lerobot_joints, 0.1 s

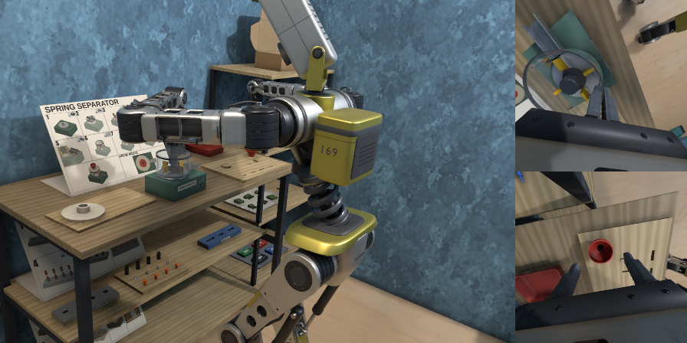R joints 86 44 -88 46 -92 88 -92, 565 -427 103, 0 0 -100, -100 -7 0, 79. L joints 84 31 -83 96 85 -94 -65, 457 110 124, 0 0 -100, -77 64 0, 4. Torso joints 386. Base. Camera -536 1004 573, 56 -76 -33, -79 -61 8
{"right_j1.pos": 86.0, "right_j2.pos": 44.2, "right_j3.pos": -87.6, "right_j4.pos": 45.7, "right_j5.pos": -91.7, "right_j6.pos": 87.7, "right_j7.pos": -92.5, "right_grip.pos": 72, "left_j1.pos": 83.9, "left_j2.pos": 31.1, "left_j3.pos": -83.2, "left_j4.pos": 95.6, "left_j5.pos": 85.3, "left_j6.pos": -94.3, "left_j7.pos": -65.5, "left_grip.pos": 4, "t1.pos": 385.6, "forward.pos": 0.0, "left.pos": 0.0, "turn_left.pos": 0.0}

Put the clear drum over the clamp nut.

{"right_j1.pos": 86.0, "right_j2.pos": 44.2, "right_j3.pos": -87.6, "right_j4.pos": 45.7, "right_j5.pos": -91.7, "right_j6.pos": 87.7, "right_j7.pos": -92.5, "right_grip.pos": 72, "left_j1.pos": 83.2, "left_j2.pos": 31.2, "left_j3.pos": -83.5, "left_j4.pos": 96.0, "left_j5.pos": 84.6, "left_j6.pos": -93.6, "left_j7.pos": -65.3, "left_grip.pos": 0, "t1.pos": 385.7, "forward.pos": 0.0, "left.pos": 0.0, "turn_left.pos": 0.0}
